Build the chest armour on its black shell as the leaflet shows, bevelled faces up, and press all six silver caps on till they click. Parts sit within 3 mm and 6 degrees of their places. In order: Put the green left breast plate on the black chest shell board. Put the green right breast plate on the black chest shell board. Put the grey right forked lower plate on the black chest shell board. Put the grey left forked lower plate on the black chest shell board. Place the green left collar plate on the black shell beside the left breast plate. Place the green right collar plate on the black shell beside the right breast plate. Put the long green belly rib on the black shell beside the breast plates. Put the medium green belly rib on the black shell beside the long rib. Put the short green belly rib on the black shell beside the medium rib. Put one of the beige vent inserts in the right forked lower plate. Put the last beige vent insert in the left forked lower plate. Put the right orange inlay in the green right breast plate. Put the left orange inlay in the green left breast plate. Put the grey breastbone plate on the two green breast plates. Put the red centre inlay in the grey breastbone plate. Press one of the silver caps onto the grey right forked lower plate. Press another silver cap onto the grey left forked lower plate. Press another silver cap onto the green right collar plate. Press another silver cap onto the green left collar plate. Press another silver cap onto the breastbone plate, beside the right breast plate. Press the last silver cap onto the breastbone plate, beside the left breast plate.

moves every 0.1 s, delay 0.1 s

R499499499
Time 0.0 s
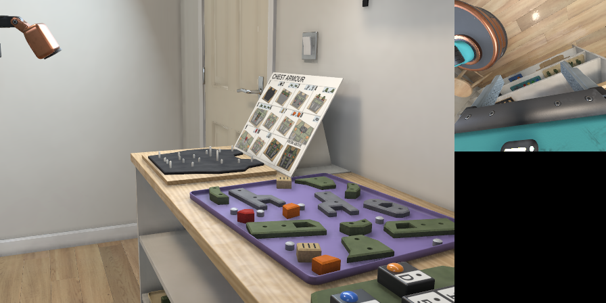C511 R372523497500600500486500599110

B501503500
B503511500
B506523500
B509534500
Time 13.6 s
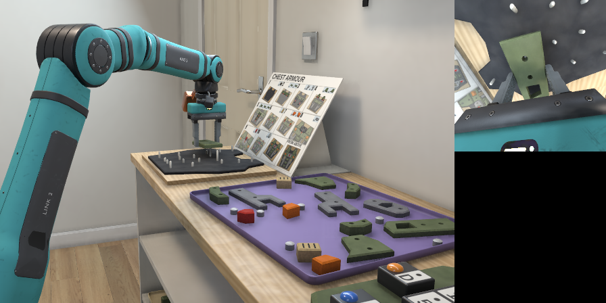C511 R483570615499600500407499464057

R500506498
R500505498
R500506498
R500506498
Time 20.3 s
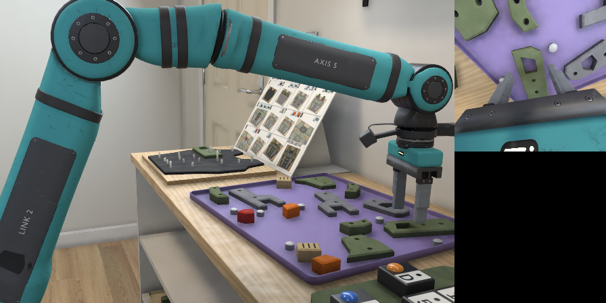C511 R583572464500600500486500599067

R499517499
R499515500
R499511500
R499506500
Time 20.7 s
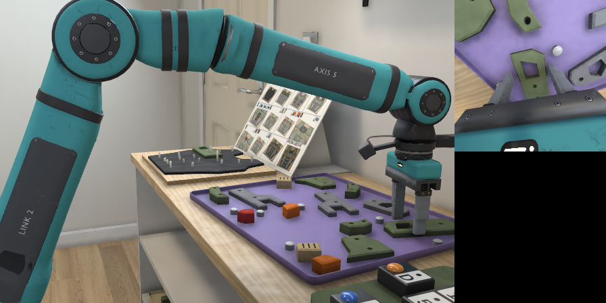C511 R583578463500600500485500599067

R499503499500500500479
hold
hold
R499499500
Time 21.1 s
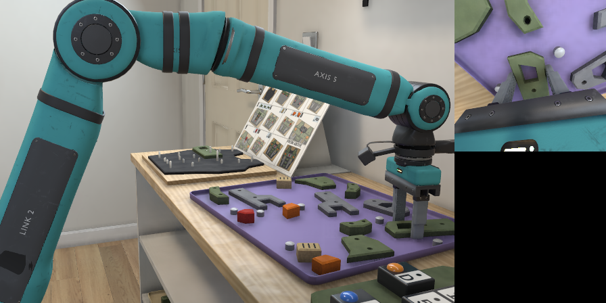C511 R583580463500600500485500599056

R499497500
R499491500
R499481500
R497468502
R494457506500499500500
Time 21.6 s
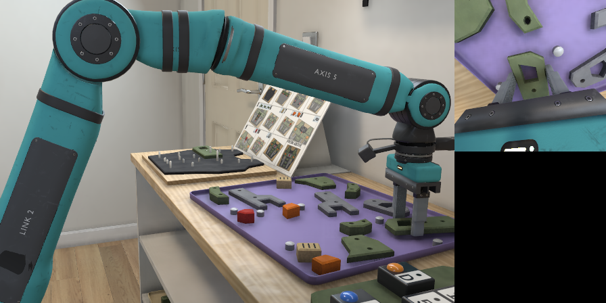C511 R583576463500600500485500599056

R484453520500495500500
R472457535500490500500
R461470550500484500500
R455484557500478500500
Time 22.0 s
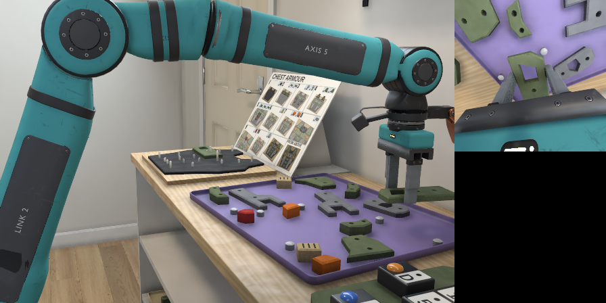C511 R577561471501600500478500597056

R453494561500472500500
R452498562500468501500
R452499562501466501500
R452499562501464501500
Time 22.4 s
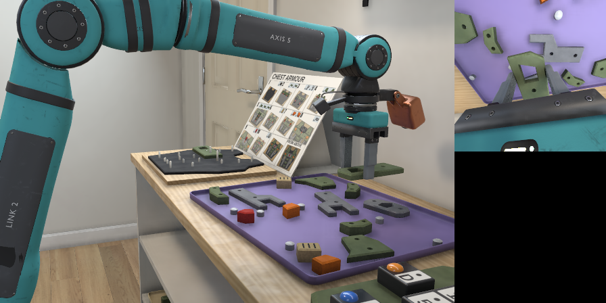C511 R560559493501600499446501584056

R452499562501464500500
R452499563501464500500
R452499562501464501500
R452499562501464501500
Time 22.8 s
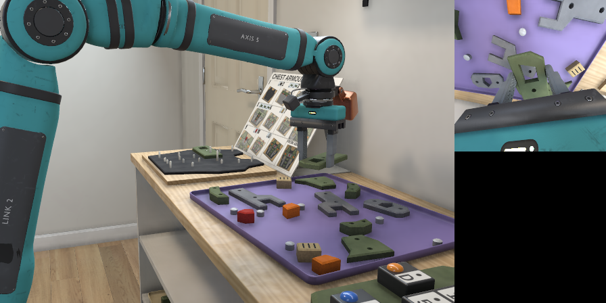C511 R544559515501600499415501553056

R451499562501464501500
R451499562501464501500
R452499562501464501500
R452499562501465501500
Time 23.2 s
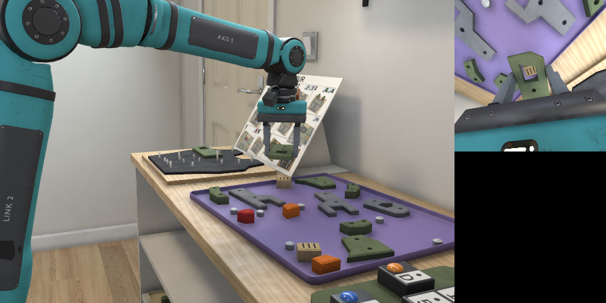C511 R527559537501600500401501511056

R452499562501468501500
R452499561501473500500
R455500558501480500500
R459503553501486500500
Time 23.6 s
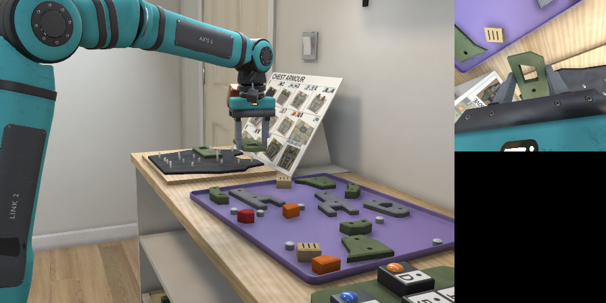C511 R510559559501600500403501474056

R466508544500492501500
R474512534500496501500
R484514520
R493513508
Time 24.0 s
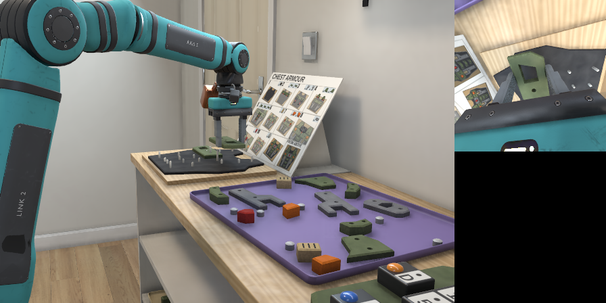C511 R499562574500600499406500465056

R498508501
R499503499
hold
hold
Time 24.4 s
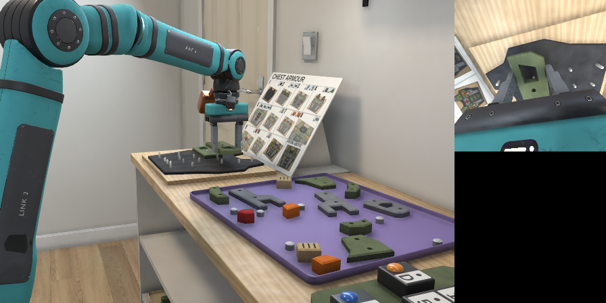C511 R498565575500600500406500465056

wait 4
R500498498
hold
hold
hold
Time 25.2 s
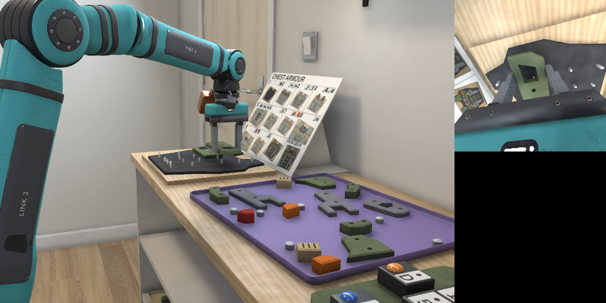C511 R498565575500600500406500465056

hold
R499499499501500500500
R498500500
R498501500502499500500
R497501501
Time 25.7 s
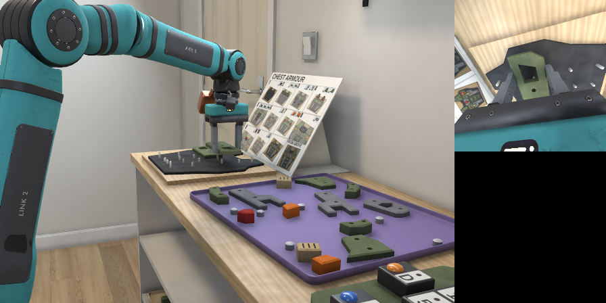C511 R498565575500600501407500464056

R498502501
R498503500
R499505499
R499505499
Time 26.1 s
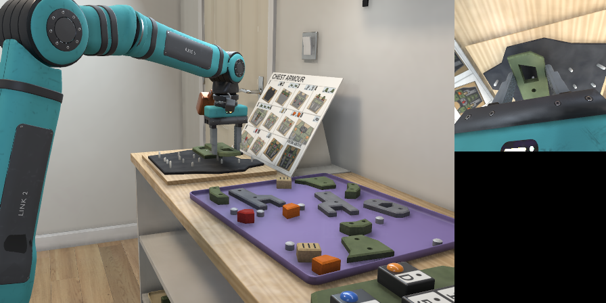C511 R498567575500600501407500464056

R499505499
R500505499
R500505499
R499505499
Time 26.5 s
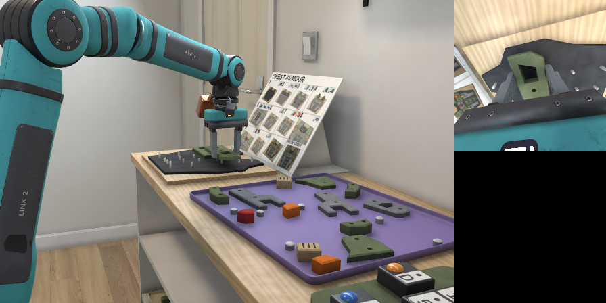C511 R498569575500600502407500464056

R499505499
R499505499
R499505499
R499505499
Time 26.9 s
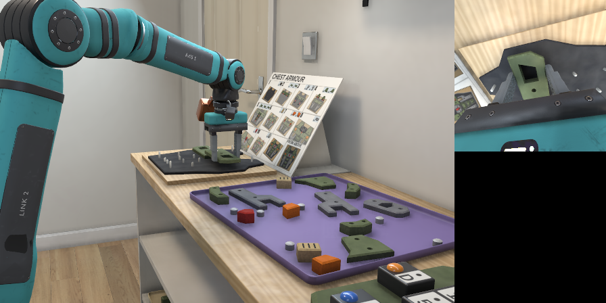C511 R498572575500600501407500464056

R499505499
R499505499
R499505499
R499505499
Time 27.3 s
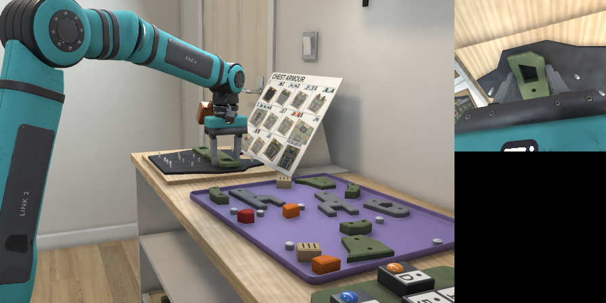C511 R498574575500600502407500464056

R500504499
hold
hold
R499498499
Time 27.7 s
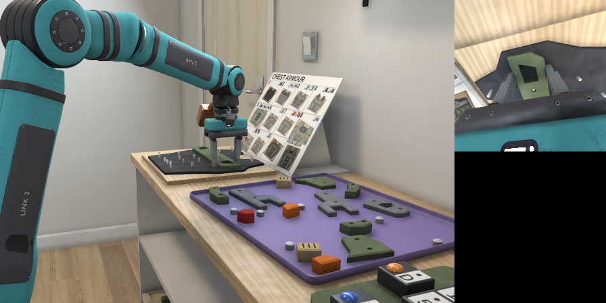C511 R498575575500600501407500464056

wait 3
R499499499500500500514
R499499499500500500512
hold
hold
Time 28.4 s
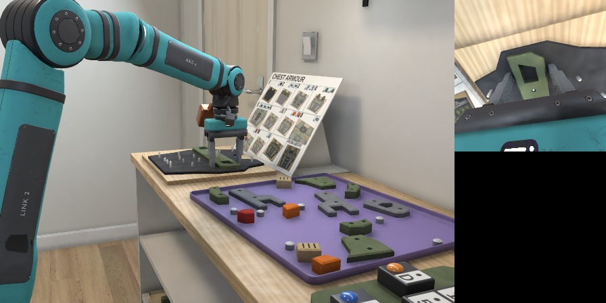C511 R498575575500600501407500464068

R500498499
R500492499
R500484498
R503472494
R509463487
R523466472501501500500
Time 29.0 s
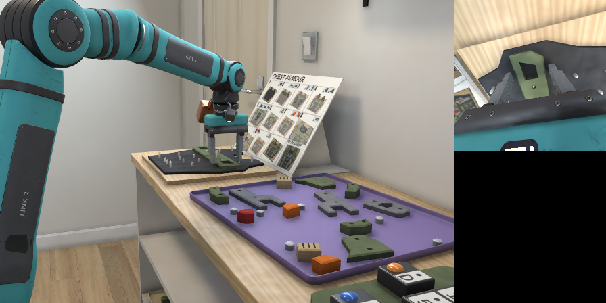C511 R498569575500600501407500464068

R536476457500502500482
R547488444500503500500
R551495439499503500500
R552498438499504500500
